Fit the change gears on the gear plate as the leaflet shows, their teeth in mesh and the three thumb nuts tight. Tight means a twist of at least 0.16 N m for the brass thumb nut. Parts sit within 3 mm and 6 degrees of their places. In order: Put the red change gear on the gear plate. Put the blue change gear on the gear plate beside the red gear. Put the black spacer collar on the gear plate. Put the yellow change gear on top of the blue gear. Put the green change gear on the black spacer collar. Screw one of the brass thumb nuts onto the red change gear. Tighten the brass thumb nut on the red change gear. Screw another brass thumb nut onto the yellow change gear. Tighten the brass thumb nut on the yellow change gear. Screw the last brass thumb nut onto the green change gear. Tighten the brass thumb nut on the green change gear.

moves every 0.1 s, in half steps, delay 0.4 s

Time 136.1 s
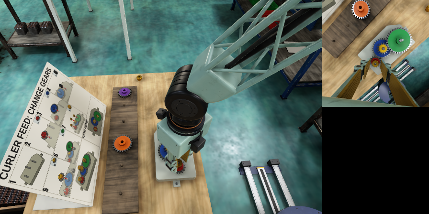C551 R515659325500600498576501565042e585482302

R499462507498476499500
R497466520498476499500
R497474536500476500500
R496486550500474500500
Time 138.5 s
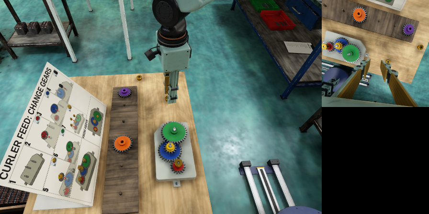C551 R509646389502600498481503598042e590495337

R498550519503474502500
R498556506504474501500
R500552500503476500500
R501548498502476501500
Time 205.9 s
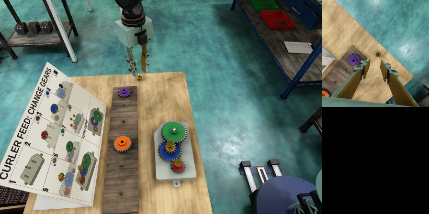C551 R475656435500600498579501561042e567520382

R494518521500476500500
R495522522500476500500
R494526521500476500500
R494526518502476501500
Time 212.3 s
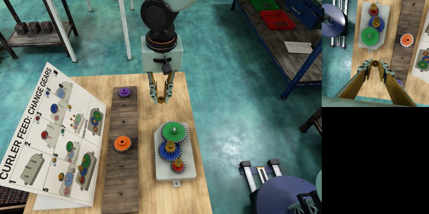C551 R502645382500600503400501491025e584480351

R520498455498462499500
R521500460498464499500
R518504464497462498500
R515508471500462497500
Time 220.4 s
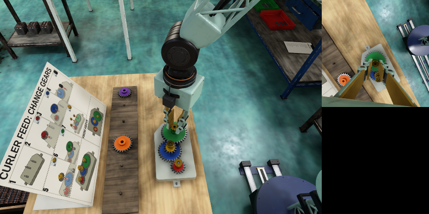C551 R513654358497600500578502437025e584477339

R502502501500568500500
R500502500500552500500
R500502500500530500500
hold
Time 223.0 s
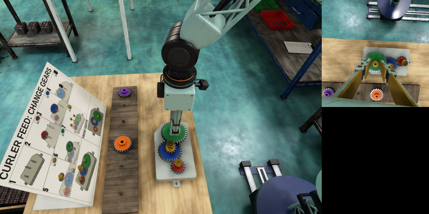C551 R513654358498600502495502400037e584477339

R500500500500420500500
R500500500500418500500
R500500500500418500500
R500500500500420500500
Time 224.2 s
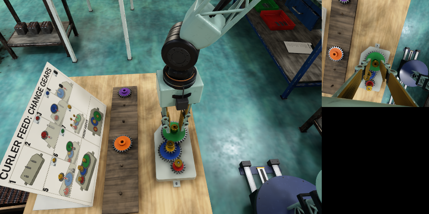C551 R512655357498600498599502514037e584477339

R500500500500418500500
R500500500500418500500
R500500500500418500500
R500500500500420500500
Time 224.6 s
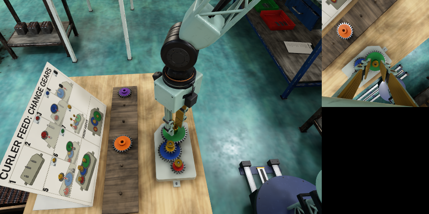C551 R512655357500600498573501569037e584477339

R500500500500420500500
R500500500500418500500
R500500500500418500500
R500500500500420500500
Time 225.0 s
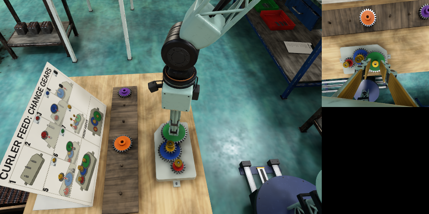C551 R513654357501600498511501599037e584477339

R500500500500420500500
R500500500500418500500
R500500500500418500500
R500500500500418500500
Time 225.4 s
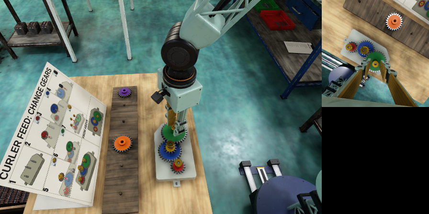C551 R513655356502600499451502587037e584477339

R500500500502420501500
R500500500502420501500
R500498500500418500500
R500500500500418500500
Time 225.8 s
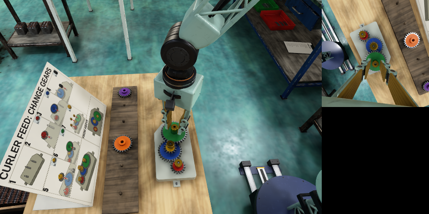C551 R513655356502600500409502542037e584477339

R500502500500420500500
R500500500500420500500
R500500500500420500500
R500500500500432500500
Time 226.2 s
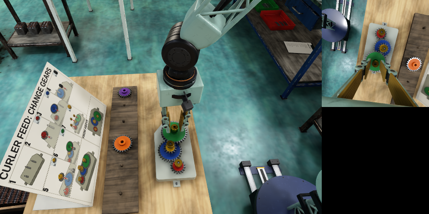C551 R513654357501600502402501481037e584477339

R500500500500446500500
R500500500500470500500
hold
hold
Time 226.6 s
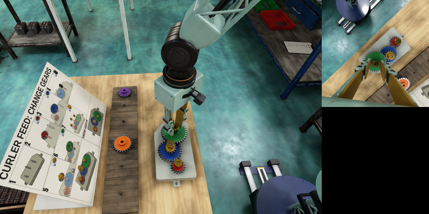C551 R514655357500600502430501428037e584477339

hold
R500500500500500500485
hold
hold
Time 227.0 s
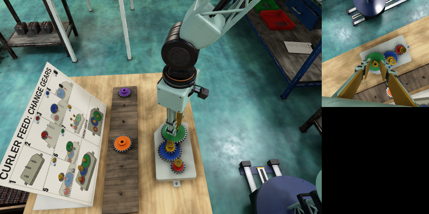C551 R514655357499600502451501413037e584477339

hold
hold
hold
R500500500500500500496
hold
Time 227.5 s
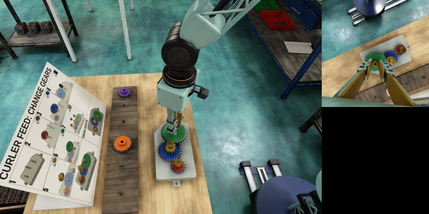C551 R514655357499600502451501413025e584477339

hold
R500500500500522500500
R500500500500546500500
R500500500500564500500
R500500500500576500500
R500500500500580500500
R500500500500582500500
R500500500500582500500
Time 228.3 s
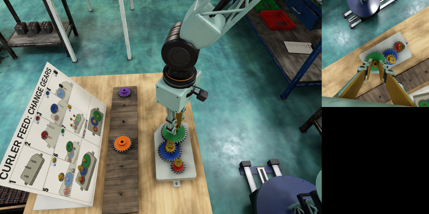C551 R514655357499600502437501422025e584477339

R500500500500582500500
R500500500500582500500
R500500500500580500500
R500500500499580502500
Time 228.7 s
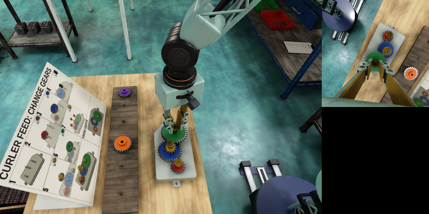C551 R513655357501600502404501471025e584477338

R502500501499582502500
R502500501500582500500
R500500500500580497500
R500500500500580500500
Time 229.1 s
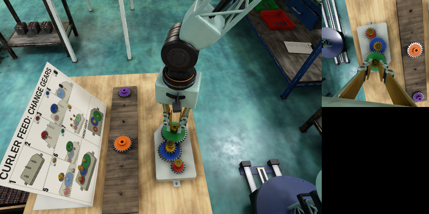C551 R513655356502600502405501533025e583477338

R500500500499582502500
R500500500499582502500
R500500500500582497500
R500500500500582497500
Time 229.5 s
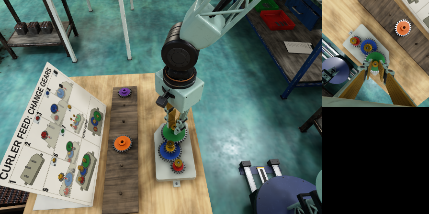C551 R513655356502600500442501582025e583477338

R500500500500580500500
R500500500500580503500
R500500500502580501500
R500500500500582500500
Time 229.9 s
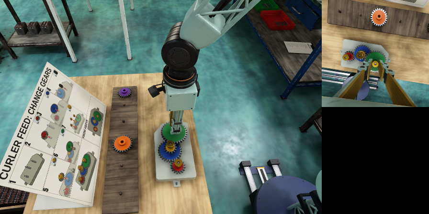C551 R513655357502600499501501600025e583477339

R500500500498582499500
R500500500497580500500
R500500500500582500500
R500500500502582501500
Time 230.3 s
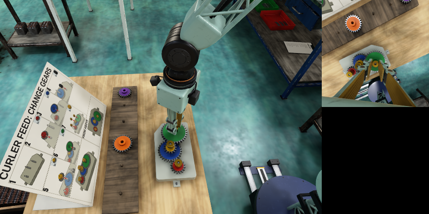C551 R512655357500600499552501585025e584477338

R500500500500580500500
R500500500499580502500
R500500500497582500500
R500500500500582500500
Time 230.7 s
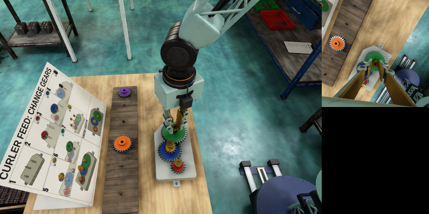C551 R512655357499600498595501531025e583477339

R500500500500582500500
R500500500500582500500
R500500500500582500500
R500502500500580500500
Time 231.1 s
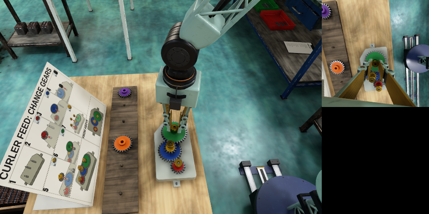C551 R513655358498600499598502478025e583477339

R500502500500580500500
R500502500500580500500
R500502500500570500500
R500500500499554502500
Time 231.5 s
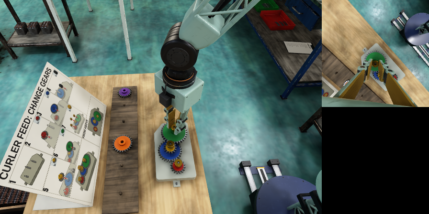C551 R513655358498600500560502420025e583477339

R500500500500530500500
hold
hold
hold
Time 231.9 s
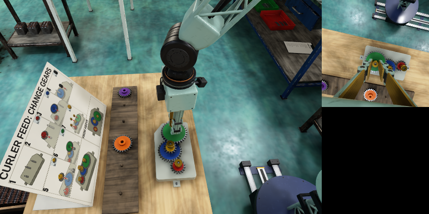C551 R513655358498600502512502401025e583477339

R500500500499500502515
R500500500500500500512
hold
hold
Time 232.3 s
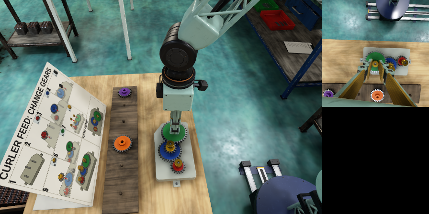C551 R513655358499600502493502400025e583477339

hold
hold
hold
hold
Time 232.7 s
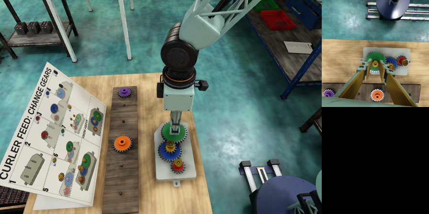C551 R513655357499600502493502400035e583477339

R500500500500478500500
R500500500500454500500
R500500500500436500500
R500500500500424500500
R500500500500418500500
R500500500500420500500
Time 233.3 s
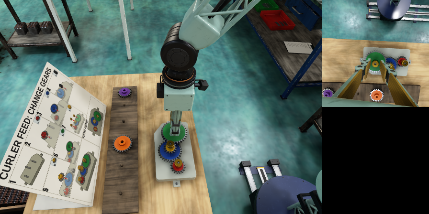C551 R513655358499600502500502400037e583477339

R500500500500420500500
R500500500500418500500
R500500500500418500500
R500500500500420500500
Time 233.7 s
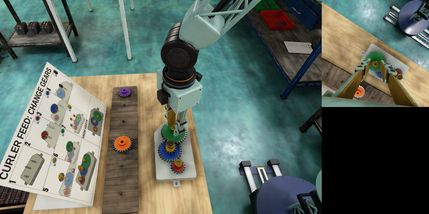C551 R513655358498600501552502415037e583477339

R500500500500420500500
R500500500500418500500
R500500500500418500500
R502500501500420500500
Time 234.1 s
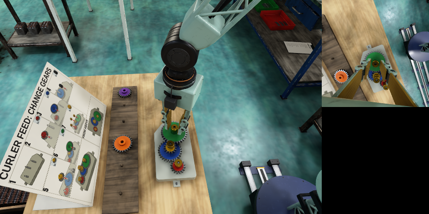C551 R513655358498600499592502461037e583477339

R502500501501420498500
R500500500501418498500
R498500499500418500500
R500500500500420500500
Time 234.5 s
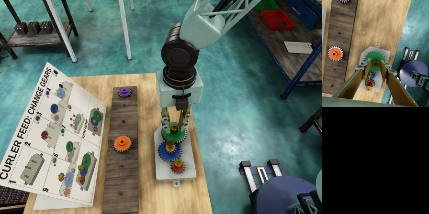C551 R512655357498600498598502522037e583477339

R500500500500420500500
R500500500500418500500
R500500500500418500500
R500500500500420500500
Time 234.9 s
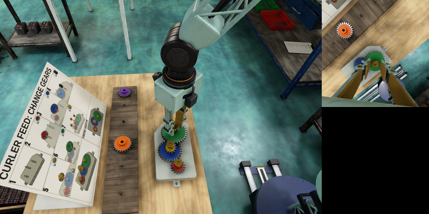C551 R512655357500600498567501574037e583477339

R500500500500420500500
R500500500500418500500
R500500500500418500500
R500500500500420500500
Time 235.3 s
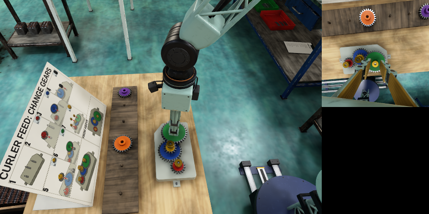C551 R512655357501600498519501598037e583477339

R500500500500418500500
R500500500500418500500
R500500500500418500500
R500500500500420500500
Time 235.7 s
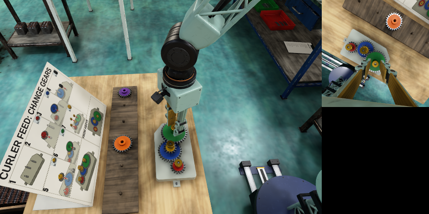C551 R513655357502600499451502587037e583477339

R500500500500420500500
R500500500500418500500
R500500500502418501500
R500500500502420501500
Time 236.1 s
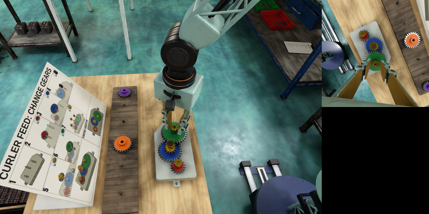C551 R513655357502600501409502542037e583477339

R501500498500420500500
R500500500500420500500
R500500500500422500500
R500500500500430500500
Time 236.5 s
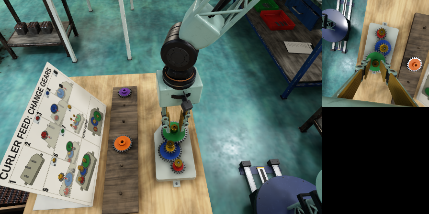C551 R513655357501600502401502489037e583477339

R500500500500446500500
R500500500500470500500
hold
hold
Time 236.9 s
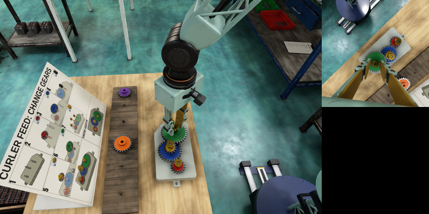C551 R514655357500600502430501429037e583477339

R500500500500502500485
hold
hold
hold
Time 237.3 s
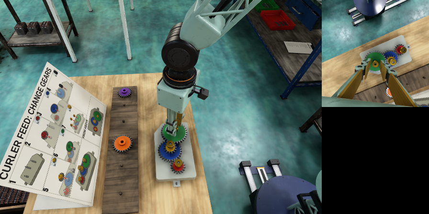C551 R514655357499600502451501413037e583477339

hold
hold
R500500500500522500496
R500500500500544500500
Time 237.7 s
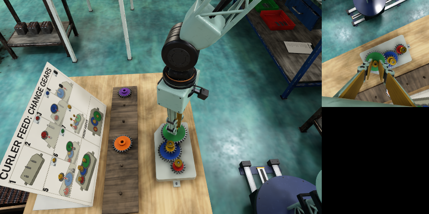C551 R514655357499600502450501413025e583477339

R500500500500564500500
R500500500500576500500
R500500500500580500500
R500500500500582500500
R500500500500580500500
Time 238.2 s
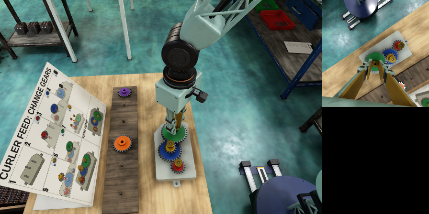C551 R514655357499600502437501422025e583477339

R500500500500580500500
R500500500500582500500
R500500500499582502500
R502500501499582502500
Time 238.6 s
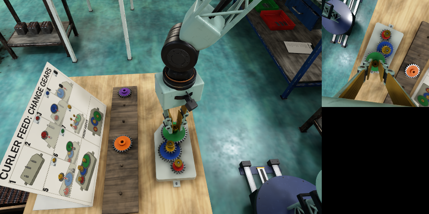C551 R513655357501600502402501479025e583477338

R502500501500580500500
R500500500500580500500
R500500500500582500500
R500500500498582499500
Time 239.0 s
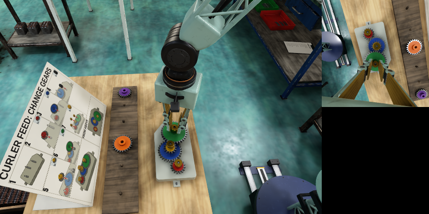C551 R513655356501600501408501540025e583477338

R500500500498580499500
R502500501500582500500
R502500501500582503500
R500500500500582500500
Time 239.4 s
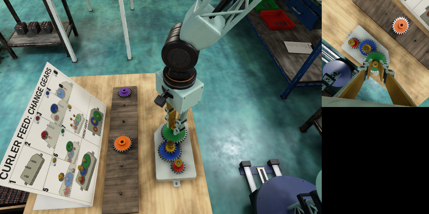C551 R513655356502600500449501586025e583477338

R500500500498582499500
R500500500498580499500
R500500500500580500500
R500500500500582500500
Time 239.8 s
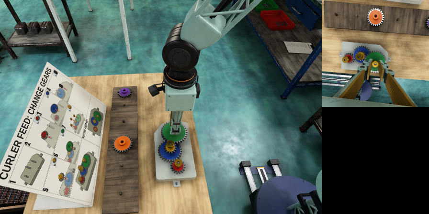C551 R513655357501600499500501600025e584477339

R500500500500582500500
R500500500500582500500
R500500500500580500500
R500500500500582500500
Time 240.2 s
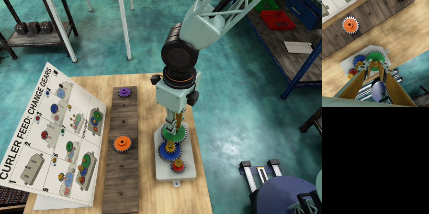C551 R512655357500600498558502581025e583477339

R500500500500582500500
R500500500500580500500
R500500500499580502500
R500500500499582502500
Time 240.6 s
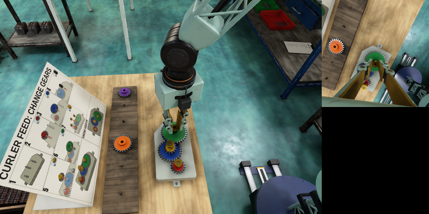C551 R512655357499600498597501524025e583477339

R500500500500582500500
R500500500500580500500
R500500500500580500500
R500500500499582502500
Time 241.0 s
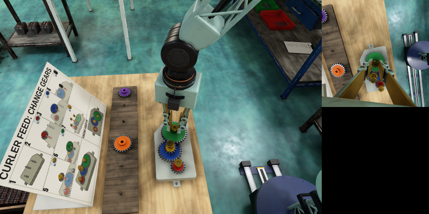C551 R513655358498600499593502463025e583477339

R500500500500582500500
R500500500500578500500
R500500500500568500500
R500500500500554500500
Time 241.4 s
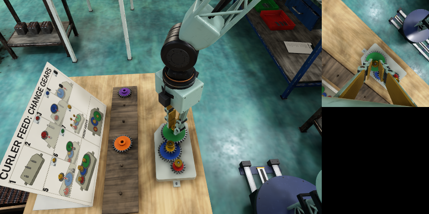C551 R513655358498600500561502421025e583477339

R500500500500530500500
R500500500500510500500
hold
hold
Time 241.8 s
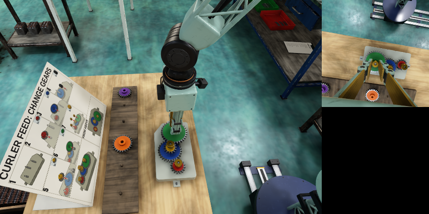C551 R513655358498600502502502400025e583477339

R500500500500500500515
R500500500500500500512
hold
hold
